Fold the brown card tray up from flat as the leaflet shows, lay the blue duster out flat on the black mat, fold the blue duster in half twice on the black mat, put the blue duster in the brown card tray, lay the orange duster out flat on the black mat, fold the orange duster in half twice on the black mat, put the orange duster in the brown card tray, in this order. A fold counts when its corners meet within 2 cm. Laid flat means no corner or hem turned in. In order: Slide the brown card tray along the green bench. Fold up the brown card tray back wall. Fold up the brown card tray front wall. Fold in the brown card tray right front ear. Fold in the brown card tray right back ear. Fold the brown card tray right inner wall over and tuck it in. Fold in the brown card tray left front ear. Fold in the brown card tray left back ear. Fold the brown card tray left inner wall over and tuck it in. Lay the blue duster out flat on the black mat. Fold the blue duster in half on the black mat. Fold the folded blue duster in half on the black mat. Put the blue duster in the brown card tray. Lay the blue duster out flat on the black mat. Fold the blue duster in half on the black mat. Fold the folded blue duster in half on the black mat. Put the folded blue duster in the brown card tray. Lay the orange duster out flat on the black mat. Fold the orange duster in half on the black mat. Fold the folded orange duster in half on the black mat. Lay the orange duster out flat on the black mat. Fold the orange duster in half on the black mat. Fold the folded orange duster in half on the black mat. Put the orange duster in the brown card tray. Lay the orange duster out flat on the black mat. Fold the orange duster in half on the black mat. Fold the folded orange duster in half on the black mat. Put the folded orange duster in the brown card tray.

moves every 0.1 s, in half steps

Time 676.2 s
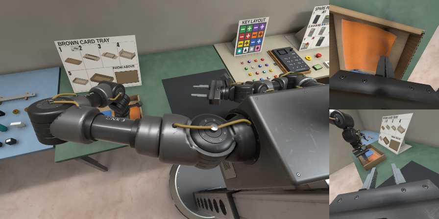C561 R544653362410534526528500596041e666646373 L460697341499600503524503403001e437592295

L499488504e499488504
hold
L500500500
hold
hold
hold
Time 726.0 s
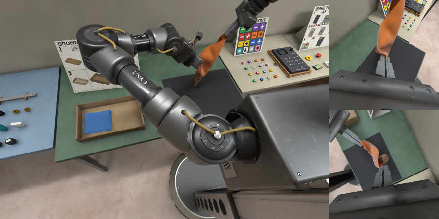C561 R583615419461592507500493600002e666553390 L553640399553571547561507421002e460576342

hold
hold
L500498500
hold
hold
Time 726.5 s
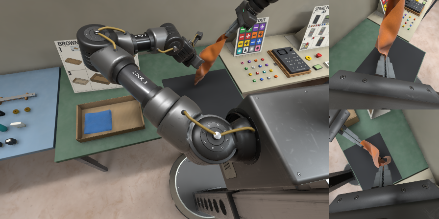C561 R583615419461592507500492600002e666553390 L553640399553571547561507421002e461576342

R501504504493512503500 L493496503499502508500
R505512509489524504500 L482492509495506515500
R508518514485532506500 L478488512492510521500
R509518516485534506500 L477488514492510521500
R507518515485536506500 L479488515492510521500
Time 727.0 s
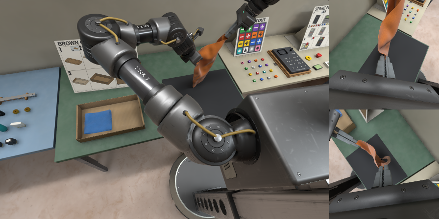C561 R584618421460591506519502598002e668557391 L549638401546578541556511418002e463569344

R506518513485536504500 L477488514492508521500
R506516511483534503500 L477488514490508523500
R506516511483534505500 L477488514492508523500
R508516514483534505500e508514503 L479488515492510521500
R508518514483534505500 L481490515492510521500
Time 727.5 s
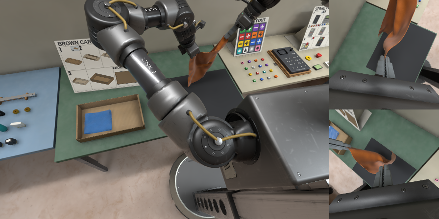C561 R585622424458591506547516587002e669562392 L544635405534588532547514413002e470560348

R506516513485534504500 L481490517492508521500
R504514511485536504500 L481490517492508521500
R506514511483534505500 L483488517493508519500
R507514509483534505500 L483490515493508517500
R507512509483534505500 L483490515495508517500e540470513
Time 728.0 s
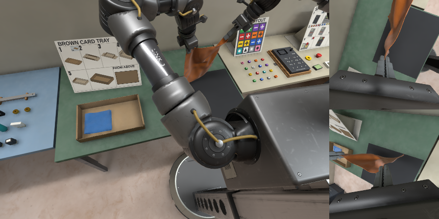C561 R587626427456590505569530566002e670567393 L539632409521595524538515409002e479554352

R503512509483534505500 L485492516495508517500
R503512509483534505500 L487490516495506517500
R503510509483534503500 L487490516493506517500
R503508507481534503500 L487490518493506517500
R503508507481534505500 L489490516493506515500
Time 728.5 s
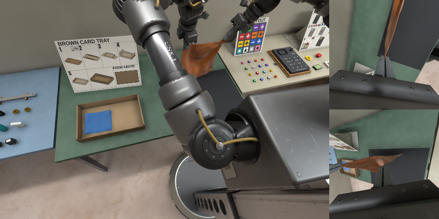C561 R587629429455589505583540539002e671571394 L535630413509598518531515406002e489548356

R503506505483534505500 L491492515496506513500
R504506503483532505500 L492492513496506513500
R502504502483532503500 L492492513496506511500
R502502502483530503500 L494492513498504510500
R500502502486524502500e500500500 L496494510499502508500
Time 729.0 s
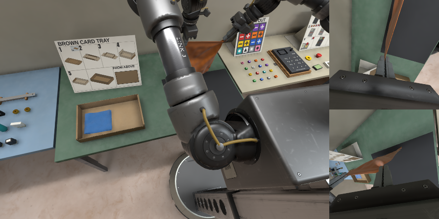C561 R588630430453588505588547508002e672575394 L534628417500599514525514404002e498545359

R500500500489518502500 L495496507499502506500
R500498500494510501500 L497498504499502504500
hold
R502500500500502500500
hold
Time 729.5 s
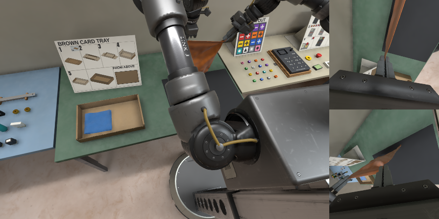C561 R588630430452588504588548498002e672575394 L533628418497599514523514404002e501545359

hold
hold
hold
hold
R502506498 L500508498
R503516496 L501518496
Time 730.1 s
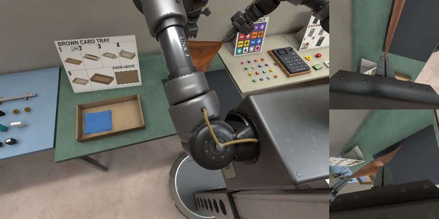C561 R588630430452587505588548498002e672575394 L533628418497599514523514404002e500545359

R506528491502500502500 L504530490
R509536485504500503500 L507538485
R515544474504500503500 L513544472502500502500
R519550463504500503500 L517550458
R521556449506500503500 L521554447502500500500
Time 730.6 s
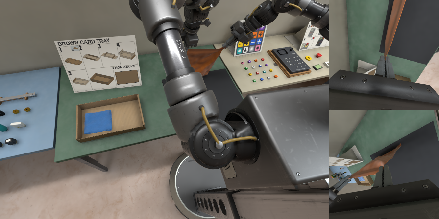C561 R590640426450586507587550499002e679583393 L536638413496599515523515404002e498550361

R525558439508500503500 L523560439e483524503
R526564433508500503500 L521564435502500500500
R526568429508500503500 L522570431
R525576425508498501500e548552478 L523574427
R525578425508500501500 L521576426
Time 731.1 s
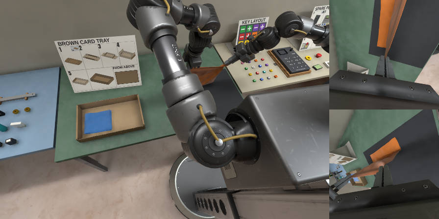C561 R596656410448584512585552503002e692597389 L541654397496599516523517404002e495558363

R521580423506500501500 L519580426500500500500
R521580424506502503500 L519580426502500500500e513552518
R521582424506504503500 L517584422
R521582423506506503500 L518582422
R519580422504510503500 L517582424
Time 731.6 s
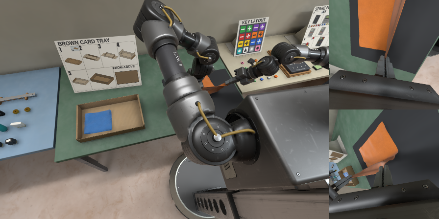C561 R601676391446583518584554504002e700613381 L546675378496598517524518404002e498573367

R517578426502512502500 L515576427502500502500
R516574428499514504500 L514574429e540568515
R518568432497514504500e528566446 L516568432
R520560432497514504500 L518562432502502500500
R519556436497514504500 L515556436
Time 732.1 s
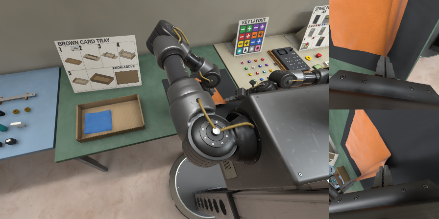C561 R605692375447581523583556495002e707631368 L550691362495598518523519405002e508591370

R515540446497516504500 L513540445502500500500
R512534451495514503500 L511536449e544542504
R509526461496512501500 L509526457
R508518467496510501500 L508520467502500500500
R506512477496508499500 L504512476
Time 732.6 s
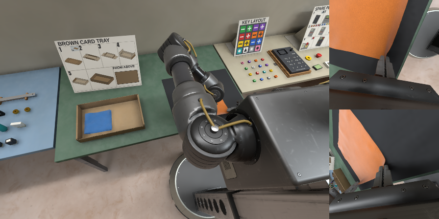C561 R608701362448581526580557483002e711641356 L553701349495598520523520405002e517601371

R505506485496506499500 L503506484
hold
R501504494 L498502498
hold
hold
hold
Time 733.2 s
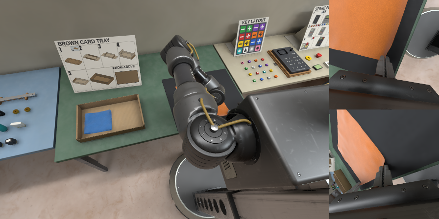C561 R609702360448581527579557480002e712642355 L553702347495598520523521405002e520603371

R498502500500500498514 L501502494498500500515
R496500501500500498513 L502504488496500499517
R494500501 L503504484
R493496503 L503502484494500499510
R500498498 L505500483492500499500
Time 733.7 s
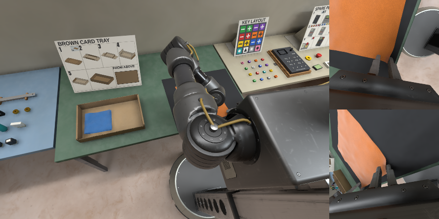C561 R608701360449581527580557480015e710642356 L554702344496599517524517404022e520604371

R509498497 L505502481490500498500
R515502494 L505502481490500498500
R517502493500500500504 L505504483490500496500
R518502491 L505502485490500496500
R519500493 L503502484490500498500
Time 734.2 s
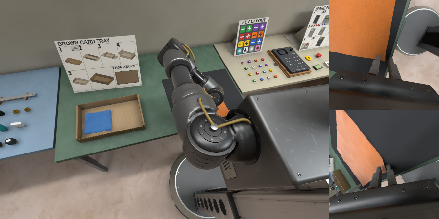C561 R612702359449582527580557480015e714641353 L555703339498600509524509403022e516605370

R517498493 L502502486492500499500
R515496493 L502500486494500499503
R513488494 L502490488494500499500
R511482496 L502482488
R507482497501494496500e497478528 L501480494
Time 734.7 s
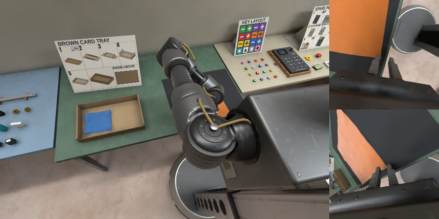C561 R615699357449582527580557480019e718639351 L556701336499600504524504403025e515604370

R502488498504486490500 L502482498
R500490498505478485500 L499482504498500500500
R502490498506472479504 L497480508498500500504
R504488501506470477500 L493482515498498498500
R500490500508468477505e411438602 L493488519498496498505
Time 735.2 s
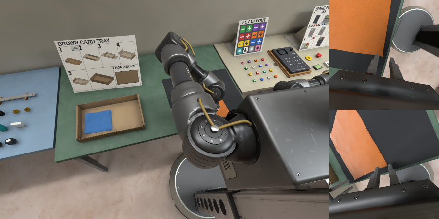C561 R616696357456587521589545501024e709631367 L555696338499600503524503403034e514599371

R493490495505472481500e397404614 L493496519498496500500
R498494500505478485500e387366616 L493502515498496500500
R504496503502482486500e379354601 L496504511
R509498506504482487500e371362577 L496506511500496500500
R507494505505476485500e356372556 L496502511500496500500
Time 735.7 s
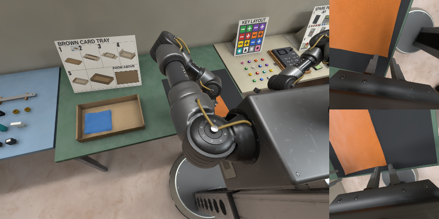C561 R616695357463591517592533520024e682603391 L554697342499600502528502404034e509598370

R505494505505470483503e370398535 L496504510498496500505
R502494502505466481500e406436516
R498494502505464483504e446468505 L499500504
R496496501505462485500e475490502 L500500500500500500497
R496498501505462485500e490504500
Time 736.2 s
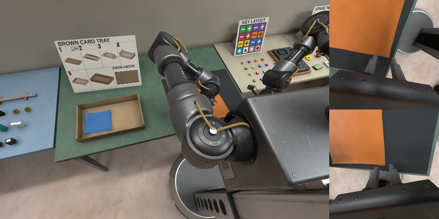C561 R615693357472595512586519548028e662589395 L553697343500600501529501404036e508599370

R493496503505462485500e494506499
R491500503504462487500e494510499
R491504503502462486506e492512501
R493502505502462488504e492510501
R491500505502462488500e494512499
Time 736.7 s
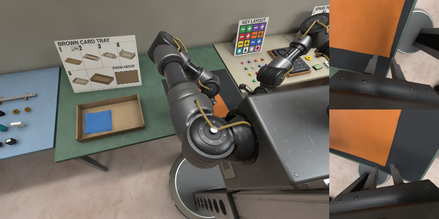C561 R614694358480598507567508574034e661591395 L553698343500600501529501404036e507598370

R493500503504462489500e494518499
R492498501504462489500e492518499
R494506501502462488500e490522498
R493502503502462488500
R493504503502462490503
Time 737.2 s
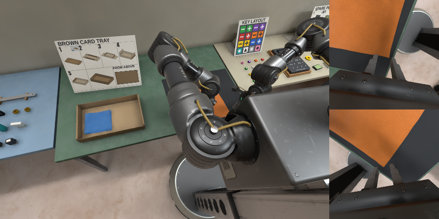C561 R612694359488599504539501592032e659595395 L553697343500600501529501404036e507598370

R493502503504460490500
R494504501504460490500
R496506501502460490500
R497506504502462490500
R498508502501460492500
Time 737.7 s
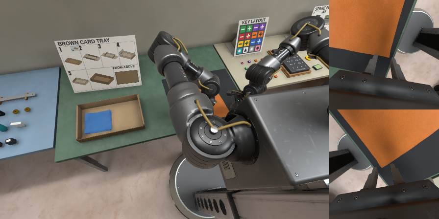C561 R611695360495600503506498600035e652594395 L553697343500600501529501404036e507598370

R500508500501460494500
R500510498499460494500
R502510500499462494500
R500510500499468494500
R500506500499476496500e488498498
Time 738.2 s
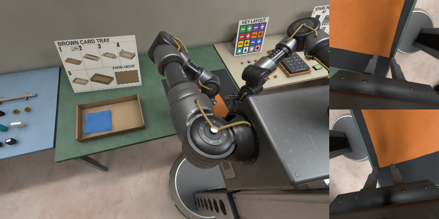C561 R611698360499600501475499597035e649595395 L553697343500600501529501404036e507598370

R500504498
R502502500500496500500
hold
R500498500
hold
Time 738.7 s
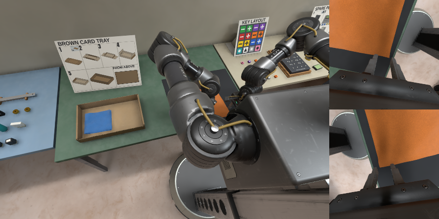C561 R611698360500600501471499596035e648595394 L553697343500600501529501404036e507598370

hold
R500500500
hold
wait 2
R501514496 L501512496
R501526494500502500500 L503524492
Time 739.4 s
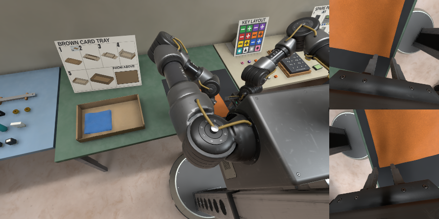C561 R611698360500600501471499596035e648596394 L553697343500600501529501404036e507599369

R501532492 L506532491500498500500e513528498
R501528494 L506530491
R501522496502502500500 L505524495502498500500
R500514498502502500495e507520497 L505516495500498500494
R500508500 L502508498
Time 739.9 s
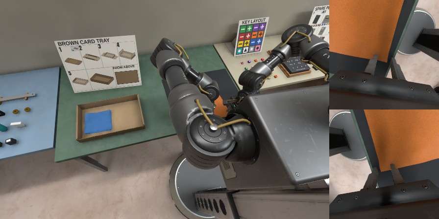C561 R611705358500600502473498596035e648602393 L555704341500600501530501405036e510605369

R499506504500500500490 L499502504500500500489
R499506506 L497502508
R499506506498500500494 L497502508500500500495
R499506508 L497502508
R499506508498500500493 L497502508500500500494
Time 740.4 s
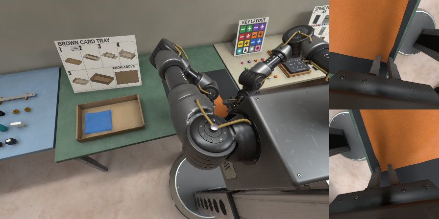C561 R611705359499600502473498596021e649602393 L554704342500600501530501405020e509605369

R498506510 L497502508
R498506510498500500493 L496502510500500500495
R500506510 L496502510
R500506510500500500497 L497504508500500500495
R500506510 L497504508
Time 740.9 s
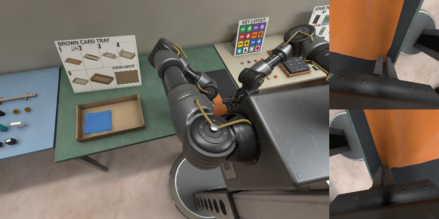C561 R610704361499600501473499596006e650602394 L554704344500600501530501405009e507604369

R498506510502500500500 L497506508
R498506510504502501500 L496506510502500500500
R498506510 L496508510504500503500
R499506506502500500495 L497508508
hold
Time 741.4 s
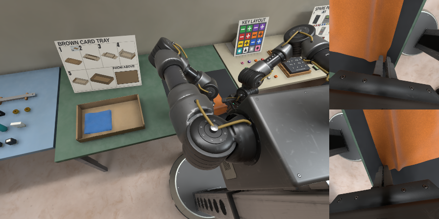C561 R610704362499600503473497596002e650601394 L554704345499600503530503405008e508603369

hold
hold
hold
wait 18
R502502502 L500502502
R502496502 L499496504
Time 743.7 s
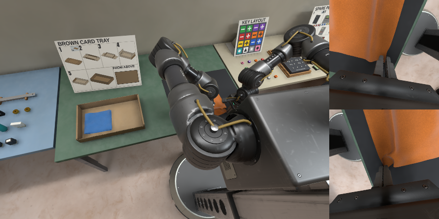C561 R610704362499600503473497596001e650602394 L554704345499600503530504405007e508603369

R501486504 L499488504
R499476504 L498480502500500500495
R499466506 L497466504
R499462508 L497462508
R499472508 L499474508
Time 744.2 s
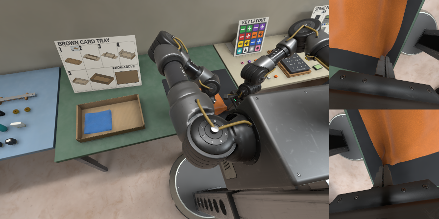C561 R610697364499600503473497596001e651596395 L553697347499600503530504405001e508598370

L499490504
hold
hold
hold
R500500498
hold
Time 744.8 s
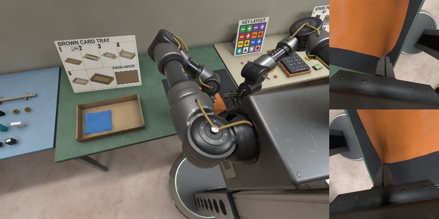C561 R610697364499600503473497596001e651595395 L553696347499600503530504405001e508597370

hold
hold
hold
hold
hold
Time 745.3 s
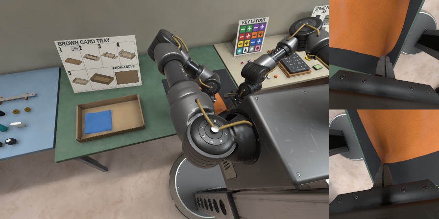C561 R610697364499600503473497596001e651595395 L553697347499600503530504405001e508597370

hold
hold
hold
hold
hold
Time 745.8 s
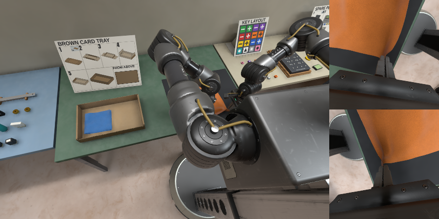C561 R610697364499600503473497596001e651595395 L553697347499600503530503405001e508597370

hold
hold
hold
hold
hold
hold
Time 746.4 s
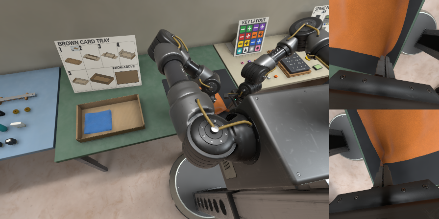C561 R610697364499600503473497596001e651595395 L553697347499600503530503405001e508597370

hold
hold
hold
hold
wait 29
R502508490 L501508492
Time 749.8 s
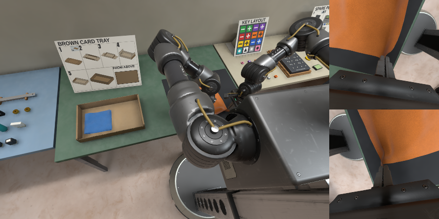C561 R610697364499600503473497596001e651595395 L553697347499600503530503405001e508597370

R505518483 L505518483500500498500
R506524479 L506524479
R505522481 L506522479
R505518485502500500500 L503518484
R504512489502500500514 L502512488500500500514
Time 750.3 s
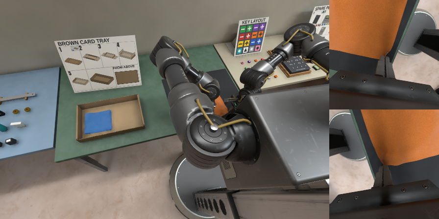C561 R611702359499600503473496596001e649600394 L554702342499600503530503405001e509603369

R502508490500500500511 L503506492500500500511
R502504490500500500521 L504504490500500500517e515500505
R501500492 L504500490
R503496492500500500517 L503496492500500500518
R503490496 L501490496
